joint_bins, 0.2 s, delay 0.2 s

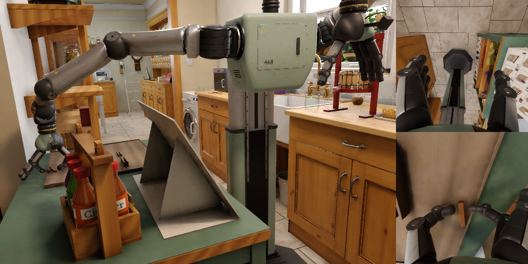R joints 79 115 -129 52 -49 33 104, -55 -835 863, 1 0 -100, 41 -91 0, 22, tips 0 -21 129, 23 102 129, 0 19 130, -23 101 131. L joints 128 3 -105 90 -77 37 -94, 484 -42 1175, 0 0 -100, 0 -100 0, 126, tips 0 76 145, 23 -74 147, 0 -74 147, -23 -74 147. Torso joints 780. Base. Camera 1075 -607 1227, -93 27 -23, 29 96 -5

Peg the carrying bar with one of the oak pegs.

129 128 127 128 129 128 128 44 128 128 128 128 128 128 128 128 128 128 128 128 128 128 128 128 128 128 128 255 128 128 128 128 128 128 128 128 128 128 128 128 128 128 128 128
